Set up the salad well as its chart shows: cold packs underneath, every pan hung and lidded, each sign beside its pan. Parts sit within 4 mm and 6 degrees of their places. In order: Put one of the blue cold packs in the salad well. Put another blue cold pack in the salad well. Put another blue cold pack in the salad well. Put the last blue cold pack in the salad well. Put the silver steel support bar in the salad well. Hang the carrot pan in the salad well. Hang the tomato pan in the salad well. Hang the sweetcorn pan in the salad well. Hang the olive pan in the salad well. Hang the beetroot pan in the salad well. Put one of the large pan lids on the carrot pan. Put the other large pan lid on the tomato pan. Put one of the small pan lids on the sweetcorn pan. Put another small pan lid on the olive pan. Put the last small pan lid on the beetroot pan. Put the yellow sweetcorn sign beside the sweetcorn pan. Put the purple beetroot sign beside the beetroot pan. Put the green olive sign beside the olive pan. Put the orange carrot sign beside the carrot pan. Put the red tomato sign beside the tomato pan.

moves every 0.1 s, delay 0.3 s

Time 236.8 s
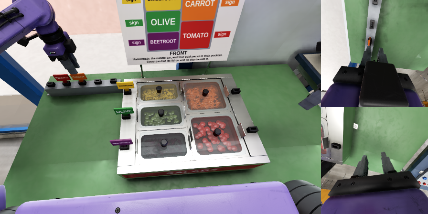C557 R614595313499600504583498555040e632576241 L415607363501600498506498400023e385558285 E496558

L500516500
hold
L500502500
hold
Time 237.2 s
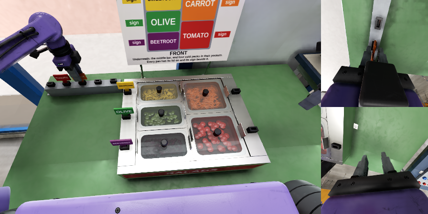C557 R615595313499600504583498555040e632576241 L413621366500600498506498400023e385564287 E496558

hold
L500500502
L500499503501499500478
hold
hold
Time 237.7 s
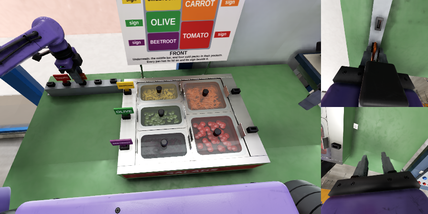C557 R614595313499600504583498555040e632576241 L413623366500600499506499400023e385565287 E496558

L500500501500500500500
L500500501
hold
hold
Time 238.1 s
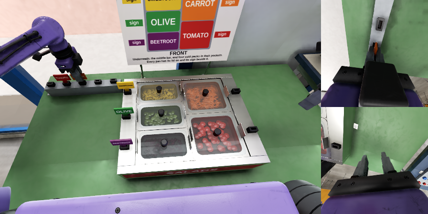C557 R614595313499600504583498555040e632576241 L413623366500600499507499400009e385565287 E496558

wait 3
L500499501
L500496501
L500494501
L500492501e500501500
L500492501
L500492501
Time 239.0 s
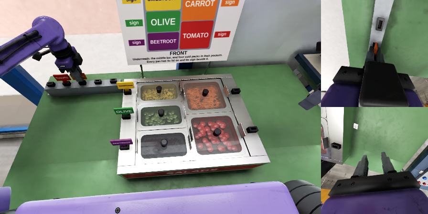C557 R615595313499600504583498555040e632576241 L413622366500600499506499400009e385564287 E496558

L500493500
L500493500
L500493500
L500493500
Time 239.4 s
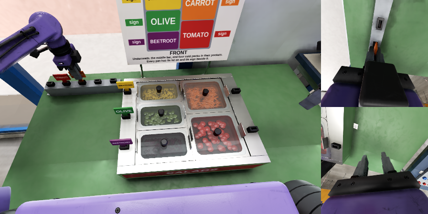C557 R614595313499600504583498555040e632576241 L413619366500600499507499400009e385564287 E496558

L500494500
hold
hold
hold
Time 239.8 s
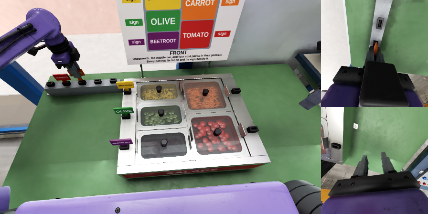C557 R614595313499600504583498555040e632576241 L413617366500600500506500400009e385563287 E496558

L499491500
L500481498
L503470493
L509466486500498500500
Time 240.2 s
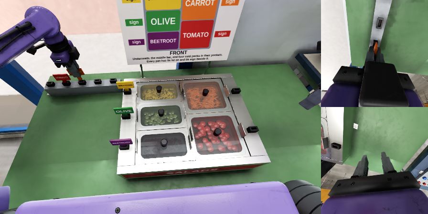C557 R614595313499600504583498555040e632576241 L413616366500600499506499400009e386562287 E496558

L518471475500496500500
L527480465500494500500e488491483
L532489458499493500500
L534492456499493500500
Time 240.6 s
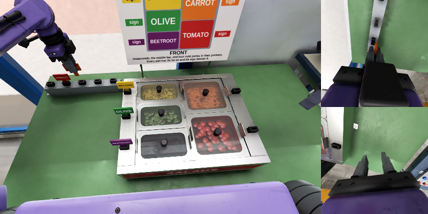C557 R614595313499600504583498555040e632576241 L415606364500600500508500400009e385558285 E496558

L534494456499492499500
L535494456499492499500
L534494456499492499500e494493488
L533493457499493500500
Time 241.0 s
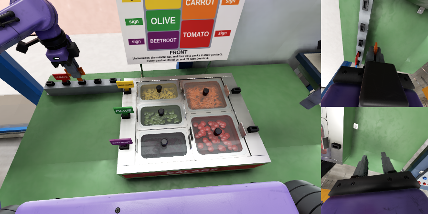C557 R614594313499600504583498555040e632575241 L425601350499600501516501401009e381555279 E496558

L531494462499493500500
L527495468499494500500
L521497475499495499500
L515498482499497499500
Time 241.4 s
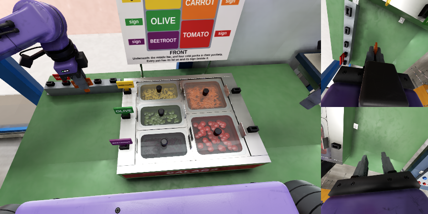C557 R614594313499600504583498555040e632575241 L437599335500600501525501403009e378552274 E496558

L508499490
L504500495
hold
hold
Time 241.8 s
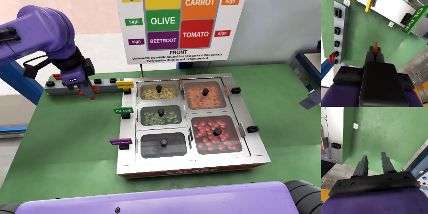C557 R614594313499600504583498555040e632575241 L443598327500600500530500405009e378549273 E496558

hold
R500499500 L499499500
R500495500e500494499 L499495500e500497502
R500487500e500486499 L500487500e500489502
R500478500e500477500 L500478500e500480502
R500471499e500472501 L500470500e501473500
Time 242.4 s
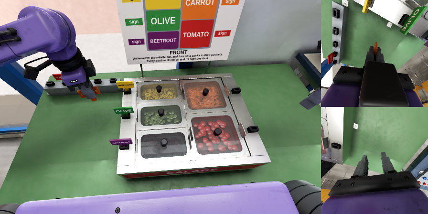C557 R614594313499600504583498555040e632575241 L444598326501600500530499405009e378549273 E496558

R500469499e500472502 L500469500e501472500
R500470500e500473501 L500470500e501472500
R500473500e500474501 L500473500e500473500
R500479500e500475498 L500478500e500475501
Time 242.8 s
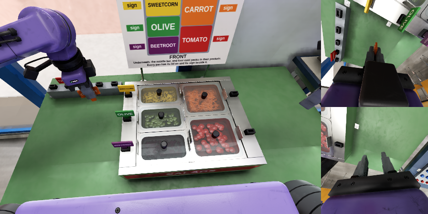C557 R615594313499600504583498555040e632575241 L444598326500600499530499405009e378550273 E496558

R500487500
hold
hold
hold
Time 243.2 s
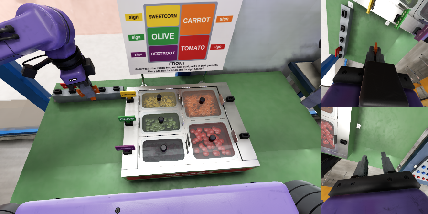C557 R615594313499600504583498555040e632575241 L444597326500600500530499405009e378549273 E496558

hold
hold
hold
B500500493
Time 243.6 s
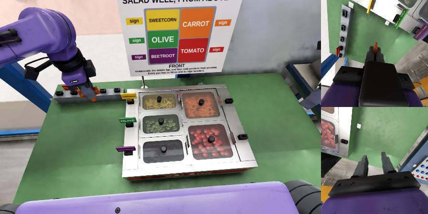C557 R615594313499600504583498555040e632575241 L444598326501600500530499405009e378550273 E496558

B500500480
R501500499 B500500464
L502499500 B500500450
B500500439
R501500499 B500500431
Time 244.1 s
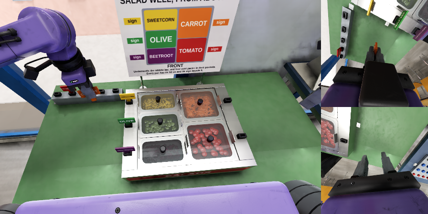C557 R615594313499600504583498555040e633575241 L444598326501600500530499405009e378550273 E496558

B500500427
R500500499 L500500500 B500500426
B500500430
B500500436
